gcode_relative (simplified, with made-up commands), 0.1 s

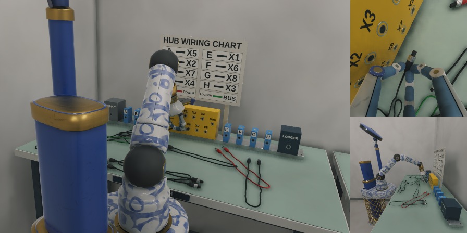R 626 248 73, 36 -13 -92, -92 -19 -33, 7, tips 0 -16 146, 7 8 144, -6 6 143. Base. Camera -481 -431 545, 80 51 -31, 55 -83 6

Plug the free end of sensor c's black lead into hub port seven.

G91 G1 X0.2 Y-0.2 Z3.5 A2.6 B-0.2 C-5.6 S0.0
